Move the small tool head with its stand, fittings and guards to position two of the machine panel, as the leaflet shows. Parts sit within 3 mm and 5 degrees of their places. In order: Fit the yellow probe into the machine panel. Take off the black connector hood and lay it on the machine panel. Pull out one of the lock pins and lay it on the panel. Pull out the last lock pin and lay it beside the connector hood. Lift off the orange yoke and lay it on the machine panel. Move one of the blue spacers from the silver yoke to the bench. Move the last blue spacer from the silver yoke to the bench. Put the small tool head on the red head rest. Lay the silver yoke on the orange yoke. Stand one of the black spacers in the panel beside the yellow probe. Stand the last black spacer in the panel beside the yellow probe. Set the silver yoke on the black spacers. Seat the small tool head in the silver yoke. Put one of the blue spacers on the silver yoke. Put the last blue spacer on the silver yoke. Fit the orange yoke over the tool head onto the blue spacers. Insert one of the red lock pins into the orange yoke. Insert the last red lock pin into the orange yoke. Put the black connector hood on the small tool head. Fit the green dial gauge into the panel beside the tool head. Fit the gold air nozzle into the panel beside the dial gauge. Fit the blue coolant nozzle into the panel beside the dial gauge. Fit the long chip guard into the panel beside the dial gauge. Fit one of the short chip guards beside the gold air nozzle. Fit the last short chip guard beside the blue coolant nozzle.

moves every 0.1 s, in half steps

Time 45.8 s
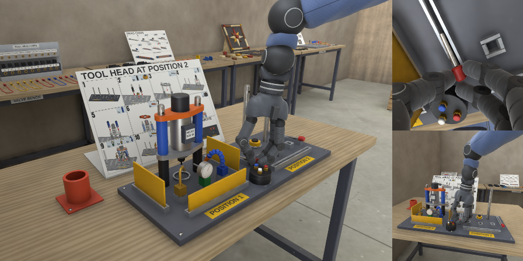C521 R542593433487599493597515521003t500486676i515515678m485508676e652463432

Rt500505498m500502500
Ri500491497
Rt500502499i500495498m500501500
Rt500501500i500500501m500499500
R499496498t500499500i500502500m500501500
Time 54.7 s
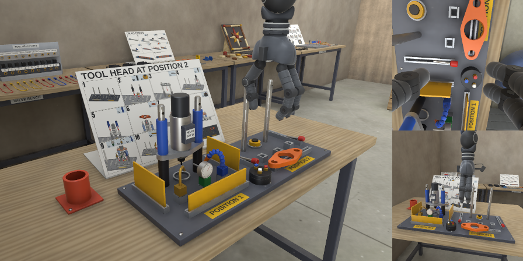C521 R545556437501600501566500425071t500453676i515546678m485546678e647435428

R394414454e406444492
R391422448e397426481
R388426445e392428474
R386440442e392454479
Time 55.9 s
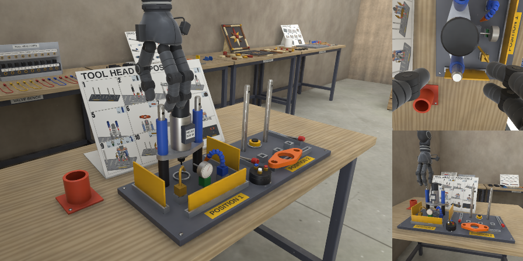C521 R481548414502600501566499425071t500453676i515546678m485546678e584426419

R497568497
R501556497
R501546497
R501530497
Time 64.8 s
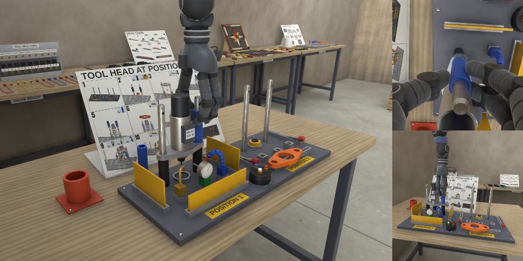C521 R502563432501600500566500425015t500481676i515518678m485518678e601432426

Ri500493498
R500492496
R500472496t500507497i500495498m500495498
R500446496t500505498m500497499e507470490
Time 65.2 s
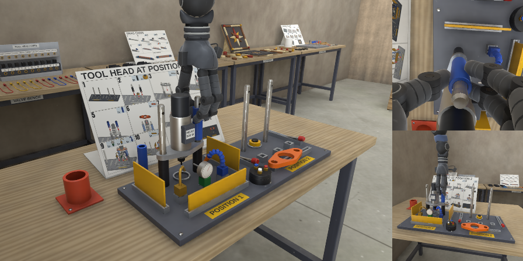C521 R502559432501600500566500425015t500481676i515518678m485518678e602431425

R501418497i500496499e511454486
R500402496e514448483
R498396496t500506498e513448481
R498394496e510448478
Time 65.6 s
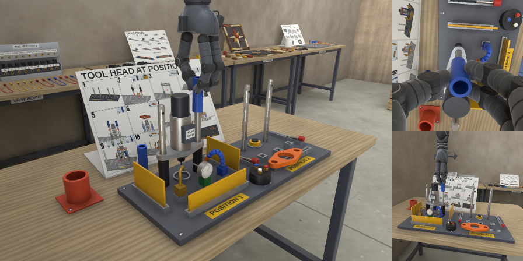C521 R502539432500600501566500425015t500481676i515518678m485518678e605419422

R499400498e508452479
R499412498t500507498i500494498m500495499e509458481
R502442504t500508497m500495498
R505472511i500493497m500494498
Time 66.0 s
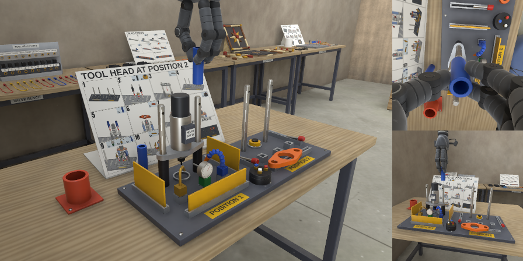C521 R502524433500600501566500425015t500481676i515518678m485518678e607410417

R514508531
R524532553t500506498i500494498m500495498
R533550579
R540558598
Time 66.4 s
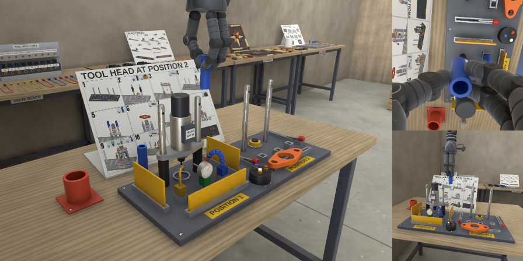C521 R508532446501600500566499425015t500481676i515518678m485518678e610414420

R544560607t500507497e514544522
R547560608t500508497m500494498e512544521
R548560608e509546520
R550560602i500493498e506548519
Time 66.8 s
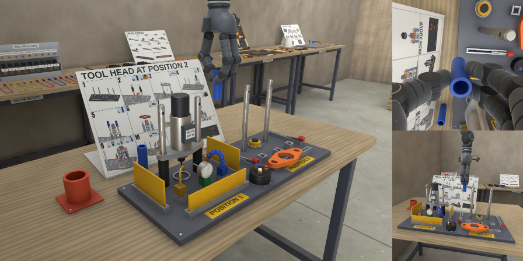C521 R518546469501600499566499425014t500481676i515518678m485518678e612423424

R555566603e507556521
R555572598e510580528
R555584589e507590530
R552592576
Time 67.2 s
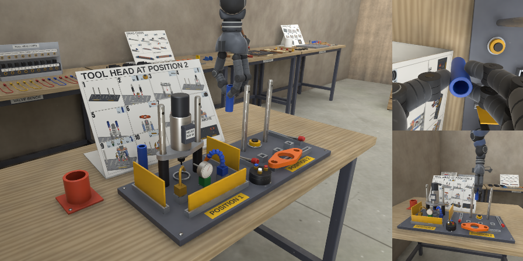C521 R529562489501600499566498425014t500481676i515518678m485518678e614437429

R542602560e502594523
R530604541e496600521
R519590522
R505568506
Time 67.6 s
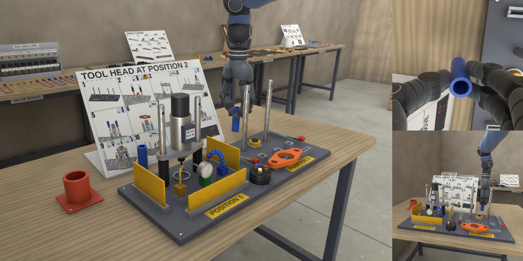C521 R535583498501600499566499425014t500481676i515518678m485518678e614453433

R501548497
R500532496
R499514498t500505498i500495498m500496499
R499504498
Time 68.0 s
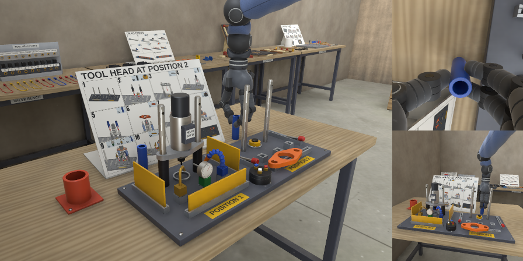C521 R535589498501600500566499425015t500481676i515518678m485518678e614458433

R500502496500500500500t500506498
R501500497t500507497i500495498m500495498
Rt500508497i500494498
Rt500506498i500495499m500496499
Rt500502500i500498500m500499500
R500498496t500499500i500501500m500501500
R500496496t500498500i500502500m500502500
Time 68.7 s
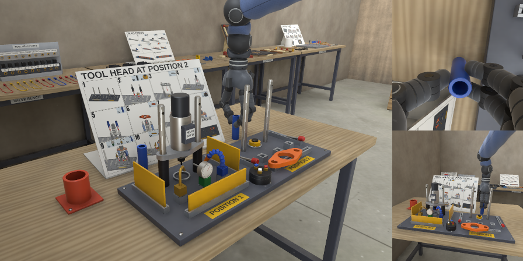C521 R535589498501600500566499425016t500480676i515518678m485518678e614458433

R499492498t500496500i500504500m500504500
R499472498t500496500i500505500m500505500
R498448496t500493500i500507500m500507500
R498426495
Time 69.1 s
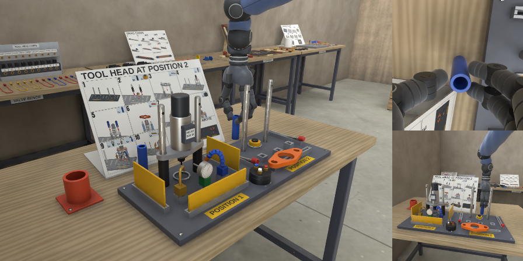C521 R535584498501600500566499425026t500475676i515523678m485523678e615455433

R496412491i500504500
R487394480
R474384466e492438486
R459384442e488436483
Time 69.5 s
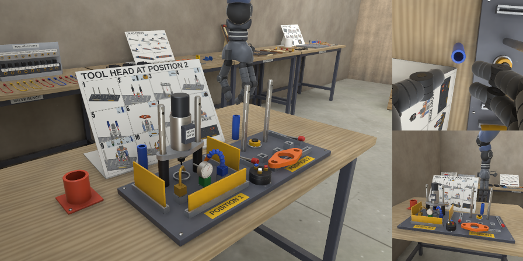C521 R532563494500600500566500425033t500471676i515527678m485527678e617443431

R450392424e486442482
R443408407e486454484
R440418395e482456484
R439430389e472442477
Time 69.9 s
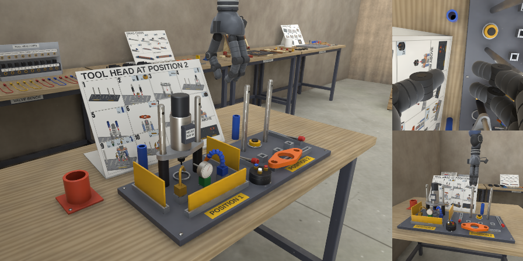C521 R522544477501600501566500425033t500471676i515527678m485527678e617431427

R439438383e469440475
R440450376e469454479
R438462372e469474485
R437476375e464484488
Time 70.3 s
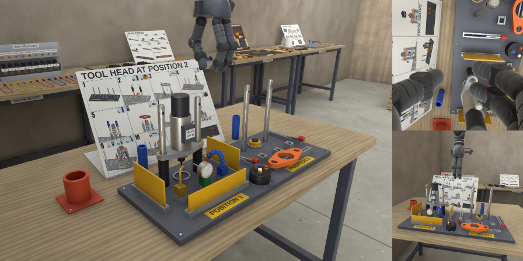C521 R509533452501600501566500425033t500471676i515527678m485527678e611419423

R434492374e446472478
R435512380e437478478
R438524396e440500488
R453534425498500501500
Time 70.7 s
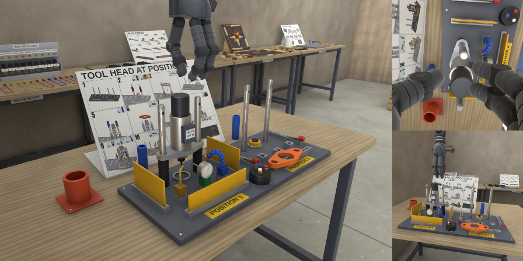C521 R496535429501600501566500425033t500471676i515527678m485527678e600415418

R469534455
R485518481
R496506491
hold
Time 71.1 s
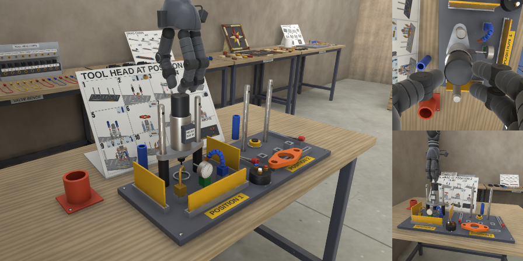C521 R492540423501600500566500425033t500471676i515527678m485527678e596418419

hold
R498512495t500495500i500505500m500505500
R498530496500502500500t500490500i500510500m500511500
R499542498
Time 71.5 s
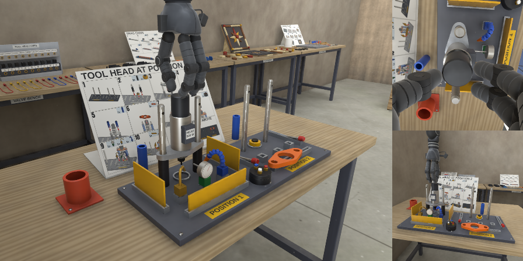C521 R492543423501600500566500425042t500467676i515532678m485531678e595420420

R499544498
R498540496
R498530496
R498516496e493512503
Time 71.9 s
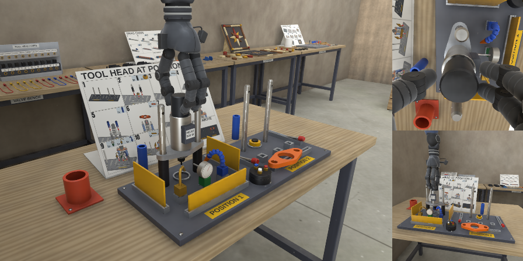C521 R491551423501600500566500425054t500462676i515537678m485538678e594425422

Re496504500
hold
hold
R501498497t500504500i500496500m500496500
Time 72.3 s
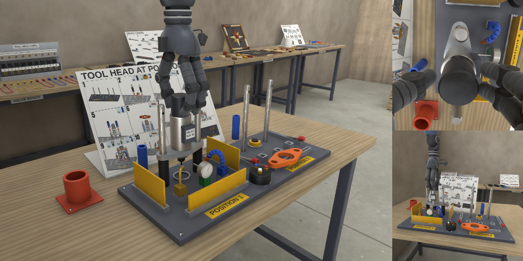C521 R492552423501600500566500425054t500461676i515537678m485538678e593425421

R501500497t500511500i500488500m500489500
Rt500511500i500488500m500489500
Rt500510500i500490500m500489500
R498498496t500503499i500498499m500499500
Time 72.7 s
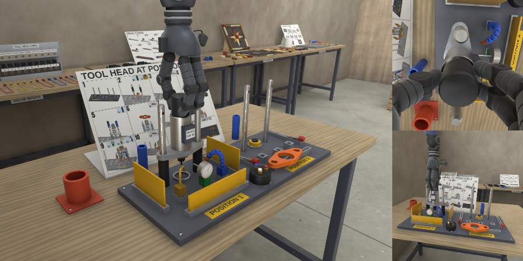C521 R492552423501600500566500425036t500470677i515528679m485528678e593425421

Rt500511496i500493497m500495498
Rt500518493i500487495m500489496
Rm500488496
Rt500520493i500483495m500485496
hold
R500492496m500486496
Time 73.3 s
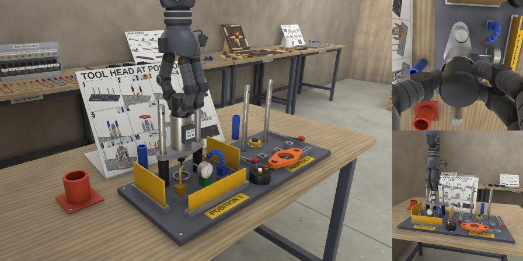C521 R492553423501600500566500425033t500472676i515528678m485527677e593426421

R500474496
R499450498
R499424498
R498408496
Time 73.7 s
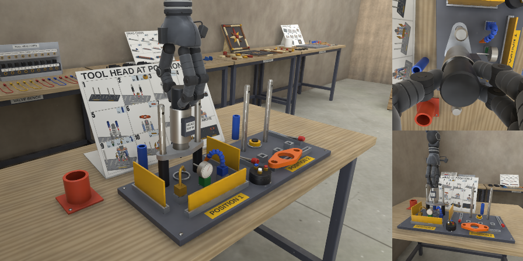C521 R492546423500600500566500425033t500472676i515528678m485528678e595422420

R496424500
R489450509e488480488
R471476528e467496491
R447482543e444506488
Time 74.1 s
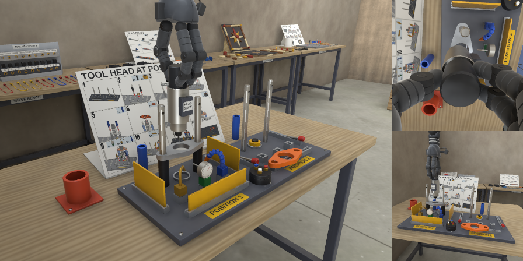C521 R489535426500600500566500425033t500472676i515528678m485528678e594417418

R418484541e416510479
R395480530e393514467
R382478505e382512457
R375480481e377518450
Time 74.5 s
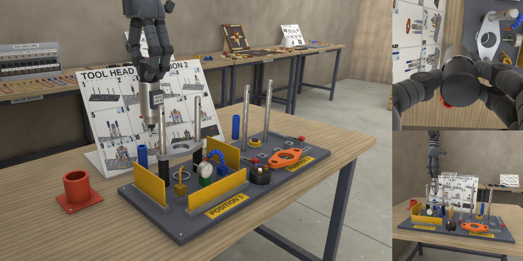C521 R469534433501600499566499425033t500472676i515528678m485528678e573419411

R382488457e383524450
R390500440e391528448
R399512422e400530448
R411520415501498502500e410530451
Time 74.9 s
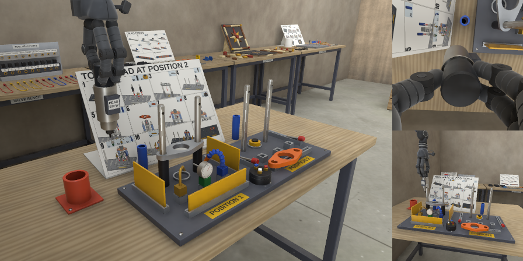C521 R445535422501600500566499424033t500472676i515528678m485528678e551423401

R428528412e425534459
R443532418e440536468
R462528436e455532478
R480522456e470524487
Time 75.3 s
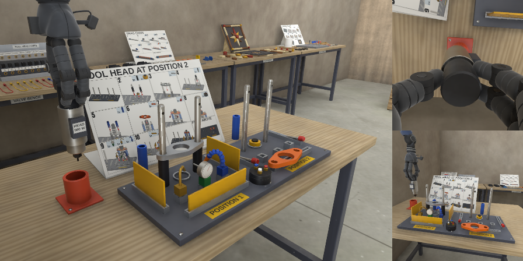C521 R433543406501600500566499425033t500472676i515528678m485528678e540429394

R495508478e482516495
Re490510498
hold
hold
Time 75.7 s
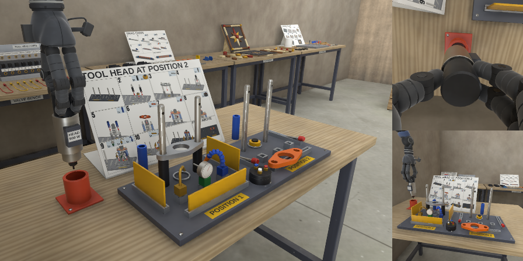C521 R432546404501600500566500425033t500472676i515528678m485528678e539430394

hold
hold
hold
hold
hold
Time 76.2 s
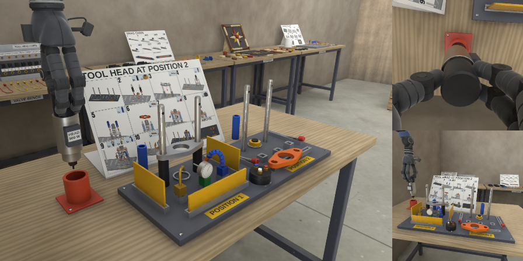C521 R432545404501600500566500425033t500472676i515528678m485528678e539430394

R502516499497500497500
R502540499496500495500
R500550500496500495500
R499538498
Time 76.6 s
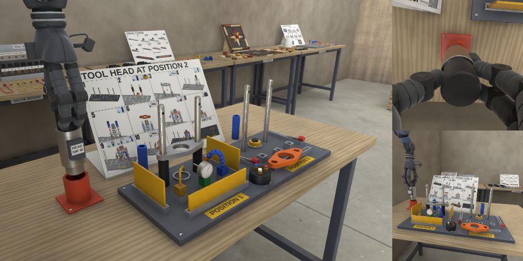C521 R432555404503600497566496425033t500472676i515528678m485528678e536436394

R501524497
R503516497500500500500
R504514498
R502514499
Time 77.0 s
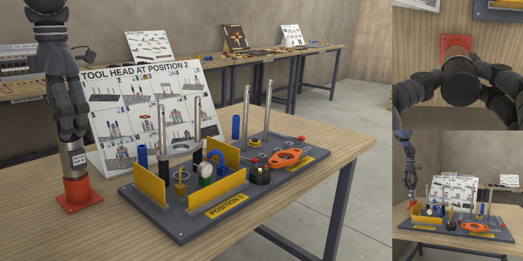C521 R432560404503600497566496425033t500472676i515528678m485528678e535440395

R501510497
hold
hold
hold
R501498497t500509498i500491498m500492498
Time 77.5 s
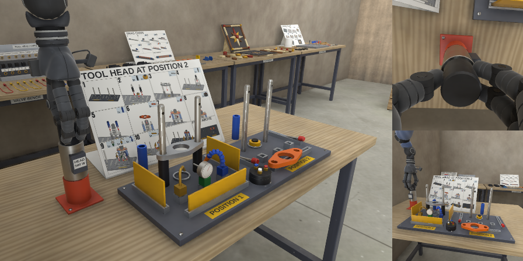C521 R432562404503600497566496425033t500472676i515528678m485528678e535442395

Rt500500501i500499500m500499500
R501496497t500499500i500502500m500502500
R500492496t500498500i500503500m500503500
R501474497t500497499i500504500m500504500
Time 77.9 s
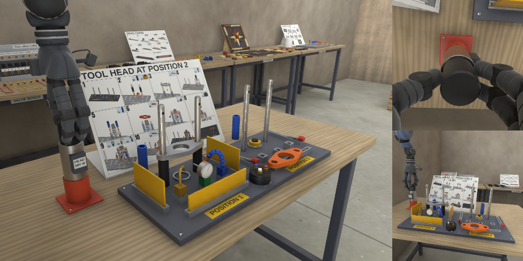C521 R432561404503600497566496425038t500469677i515530678m485530678e535441395

R501454497t500492500i500508500m500508500e500474489
R502434499t500484500i500515500m500515500
R508420499
R526406504
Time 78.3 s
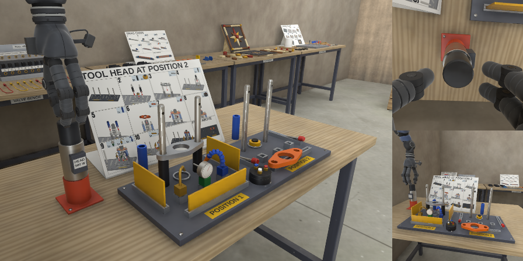C521 R433549404503600497566496425064t500456677i515543679m485542678e537433394

R550398508t500497500e551430510
R580406512500502500500e578410518
R604418517e599416530
R625444519500502500500e615440545
